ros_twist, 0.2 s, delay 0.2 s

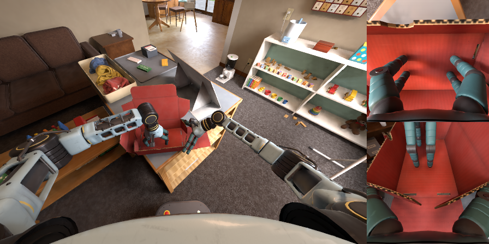R 467 -13 842, -4 82 -57, 100 6 1, 112, tips 18 -95 112, 19 95 112, -19 94 113, -19 -94 113. L 448 117 837, 1 0 -100, -4 100 0, 81, tips 19 50 131, 19 -47 131, -19 -47 131, -19 49 131. Base. Head -3 53. Camera 126 -6 1415, 60 -3 -80, -5 -100 0

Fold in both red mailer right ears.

right_twist: {linear: {x: -0.001, y: -0.011, z: 0.008}, angular: {x: 0.00, y: 0.00, z: 0.00}}
right_gripper: {position: 0.112}
right_thumb: {thumb_x: -0.004, thumb_y: 0.013, thumb_z: 0.013}
right_index: {index_x: 0.000, index_y: -0.015, index_z: 0.015}
right_middle: {middle_x: 0.000, middle_y: -0.021, middle_z: 0.015}
right_ring: {ring_x: 0.000, ring_y: 0.021, ring_z: 0.015}
left_twist: {linear: {x: 0.000, y: 0.000, z: 0.000}, angular: {x: 0.00, y: 0.00, z: 0.00}}
left_gripper: {position: 0.083}
left_thumb: {thumb_x: 0.000, thumb_y: 0.000, thumb_z: 0.000}
left_index: {index_x: 0.000, index_y: 0.000, index_z: 0.000}
left_middle: {middle_x: 0.000, middle_y: 0.000, middle_z: 0.000}
left_ring: {ring_x: 0.000, ring_y: 0.000, ring_z: 0.000}
cmd_vel: {linear: {x: 0.000, y: 0.000}, angular: {z: 0.00}}
head: {pan: 0.00, tilt: 0.00}
